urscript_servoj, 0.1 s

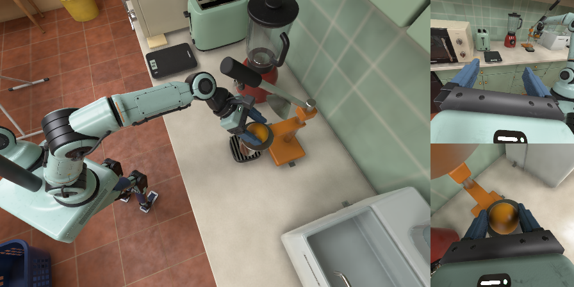R joints 53 8 18 74 122 -50 66, 293 -688 198, 10 -75 -65, -99 -14 0, 64. L joints -2 -23 -36 109 56 90 67, 237 278 299, 49 -86 -14, -87 -48 -9, 94. Torso joints 280. Camera -22 -705 753, 37 19 -91, 41 -91 -3
servoj([0.9241, 0.1385, 0.3113, 1.2939, 2.1226, -0.8713, 1.1458]) # right
rq_move(80) # right
servoj([-0.0327, -0.3931, -0.6369, 1.8951, 0.9783, 1.5634, 1.1615]) # left
rq_move(0) # left
set_torso([0.280])

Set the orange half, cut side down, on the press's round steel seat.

servoj([0.9281, 0.1515, 0.3047, 1.2960, 2.1135, -0.8530, 1.1556]) # right
rq_move(107) # right
